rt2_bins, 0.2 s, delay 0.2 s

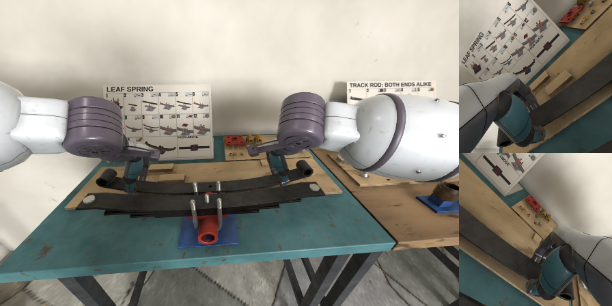R 690 -191 54, 0 -24 -97, 100 1 0, 39, tips 21 25 153, 30 84 155, 5 84 155. L 685 238 55, 0 24 -97, -100 -1 0, 39, tips 22 -25 153, 30 -84 154, 6 -85 154. Base. Head -4 31. Camera 270 -6 397, 85 -6 -52, -7 -100 0

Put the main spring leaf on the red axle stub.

0 128 128 134 128 128 128 203 128 128 128 128 128 128 128 128 128 128 128 136 128 128 128 204 128 128 128 128 128 128 128 128 128 128 128 128 128 128
